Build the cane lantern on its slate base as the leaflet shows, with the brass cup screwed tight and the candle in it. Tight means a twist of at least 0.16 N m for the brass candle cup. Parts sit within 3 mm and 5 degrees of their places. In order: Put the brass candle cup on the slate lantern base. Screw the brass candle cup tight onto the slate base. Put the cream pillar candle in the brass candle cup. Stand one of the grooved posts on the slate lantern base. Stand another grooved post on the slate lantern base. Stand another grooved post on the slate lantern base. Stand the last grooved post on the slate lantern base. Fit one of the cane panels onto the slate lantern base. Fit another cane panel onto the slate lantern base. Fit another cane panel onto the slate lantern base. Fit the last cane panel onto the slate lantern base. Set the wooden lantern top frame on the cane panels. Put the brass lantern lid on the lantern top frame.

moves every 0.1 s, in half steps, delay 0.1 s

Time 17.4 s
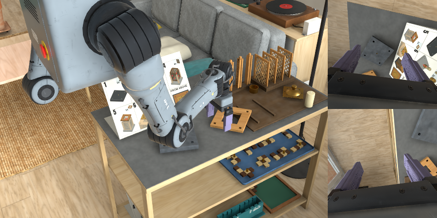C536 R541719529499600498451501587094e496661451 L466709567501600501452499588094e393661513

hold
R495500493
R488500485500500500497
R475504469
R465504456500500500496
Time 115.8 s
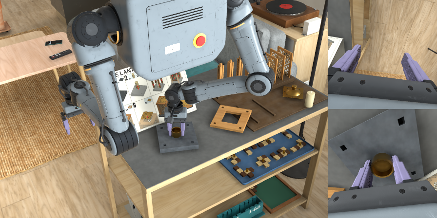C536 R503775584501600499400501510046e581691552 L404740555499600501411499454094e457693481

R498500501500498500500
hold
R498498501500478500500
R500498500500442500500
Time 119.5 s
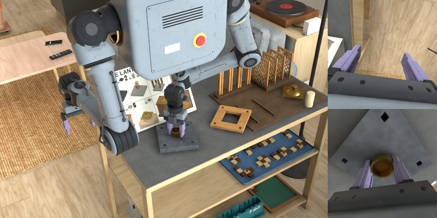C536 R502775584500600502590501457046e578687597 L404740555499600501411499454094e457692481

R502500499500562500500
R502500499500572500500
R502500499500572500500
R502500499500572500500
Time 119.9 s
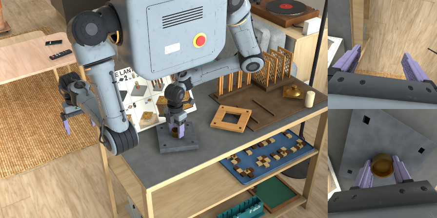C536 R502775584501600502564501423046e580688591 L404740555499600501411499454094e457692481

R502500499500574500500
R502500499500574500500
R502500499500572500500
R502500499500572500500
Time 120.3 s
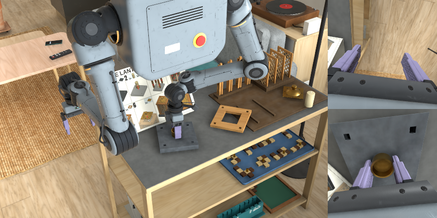C536 R502775584501600501513501401046e583690580 L404740555499600501411499454094e457692481

R502500499500574500500
R502500499499574498500
R502500499499574498500
R502500499500572500500
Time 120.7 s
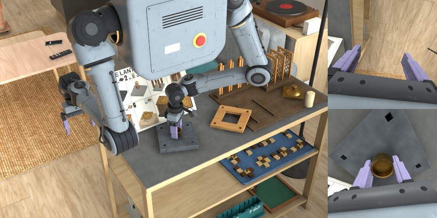C536 R502775584502600500458501409046e584691569 L404740555499600501411499454094e457692481

R502500499500572500500
R502500499500574500500
R502500499499574498500
R502500499499572498500
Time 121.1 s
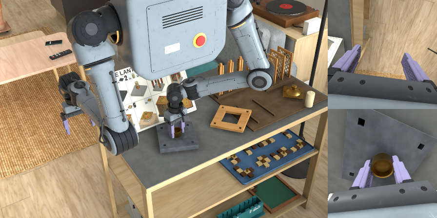C536 R503775584501600499417501445046e584691561 L404740555499600501411499454094e457692481

R500500500500570500500
R500500500500554500500
R501500502500476500500
hold
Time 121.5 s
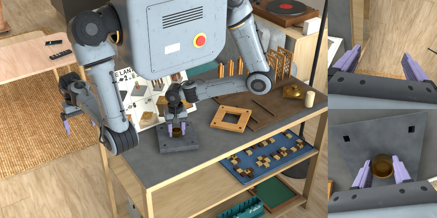C536 R503775583501600498402501481046e582691554 L404740555499600501411499454094e457692481

hold
hold
hold
R500500500500500500492
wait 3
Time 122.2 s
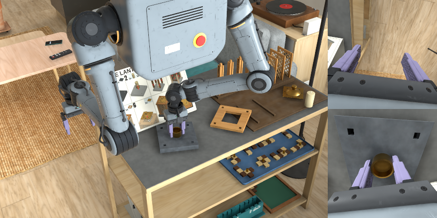C536 R503775584502600499406501465046e583691557 L404740555499600501411499454094e457692481

R500500500500502500500
R500500500500504500500
R500500500500506500500
R500500500500506500500
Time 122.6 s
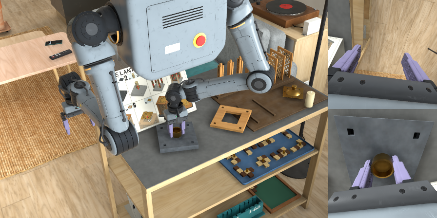C536 R503775584502600499406501466045e583691556 L404740555499600501411499454094e457692481

hold
R500500500500504500500
hold
hold
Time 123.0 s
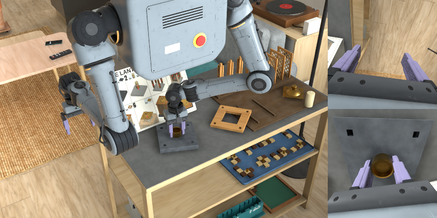C536 R503775584502600499405501469045e583691556 L404740555499600501411499454094e457692481

R500500500500504500500
hold
hold
R500500500500502500500
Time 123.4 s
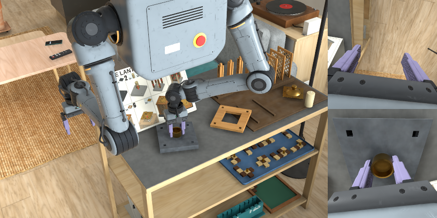C536 R503775584501600499405501470045e583691556 L404740555499600501411499454094e457692481

R500500500500504500500
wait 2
R500500500500502500500
R500500500500504500500
hold
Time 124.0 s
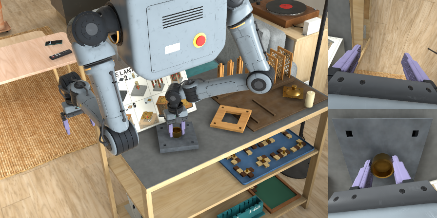C536 R503775584501600499404501471045e583691556 L404740555499600501411499454094e457692481

hold
R500500500500504500500
hold
hold
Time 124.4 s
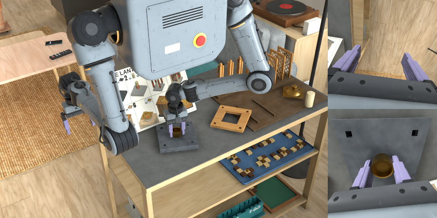C536 R503775584501600499404501473045e582691556 L404740555499600501411499454094e457692481

R500500500500500500500
hold
hold
hold
hold
hold
R500500500500502500500
hold
hold
hold
R500500500500502500500
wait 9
R500500500500502500520
hold
hold
hold
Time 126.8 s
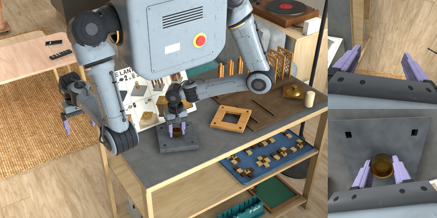C536 R503775584501600499403501474045e582691555 L404740555499600501411499454094e457692481

hold
hold
hold
hold
Re502500509
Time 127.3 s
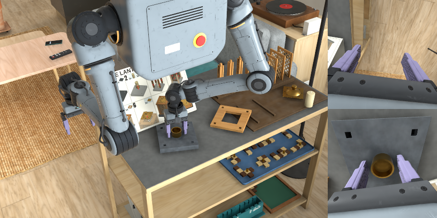C536 R503775584501600499403501474065e582691555 L404740555499600501411499454094e457692481

Re505500524
Re507500535
Re505500536
Re502502539
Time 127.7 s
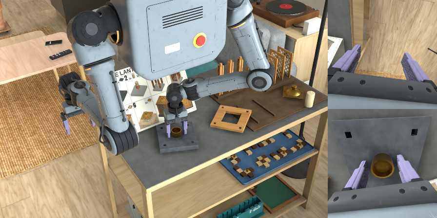C536 R503775584501600499403501475065e583691560 L404740555499600501411499454094e457692481

Re500502540
Re499500541
Re496498544
Re494498548
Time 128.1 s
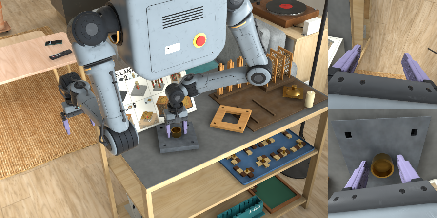C536 R503775584501600499403501475065e584691570 L404740555499600501411499454094e457692481

Re492498552
Re489496554
Re487494555
Re485492559
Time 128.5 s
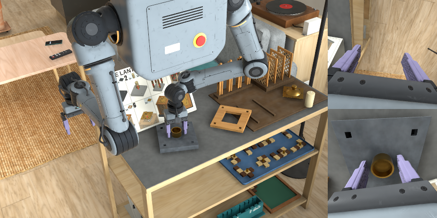C536 R503775584501600499403501474065e582690582 L404740555499600501411499454094e457692481

Re482488559
R500500500e481486560
Re476484561
Re475482562
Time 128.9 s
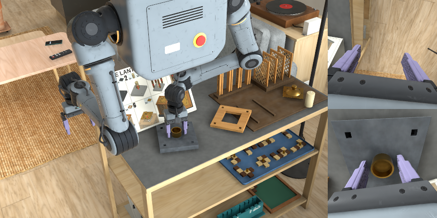C536 R503775583501600499403501475065e579687595 L404740555498600501411499454094e457692481

Re471480560
R500496500e475482549
R500484500
R503470500
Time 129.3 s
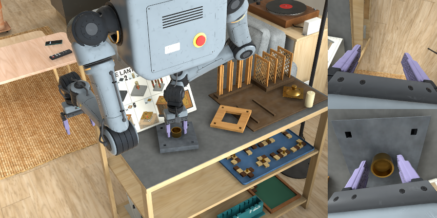C536 R503774584501600499403501474065e573683608 L404740555498600501411499454094e457692481

R508454501e508496504
R516444505500502500500
R535448513500506500500
R556456520500512500500
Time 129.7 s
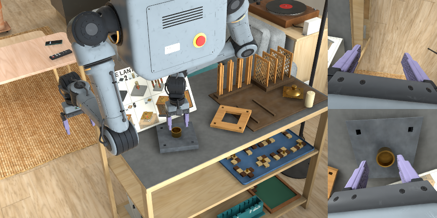C536 R505764584501600499403500476065e575682609 L404740555499600501411499454094e457693481

R571464526500514497500
R579470528500514497500
R580474529500514500500
R582476528500516500500e582424508
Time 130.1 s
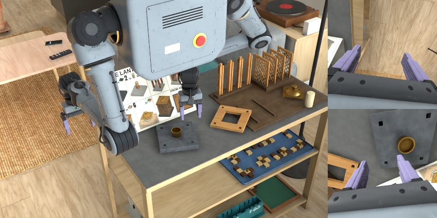C536 R521756590502600499401501486065e589673611 L404740555499600501411499454094e457693481

R584482527500516500500
R585488525500516500500
R587496524500516500500
R586500527500516500500
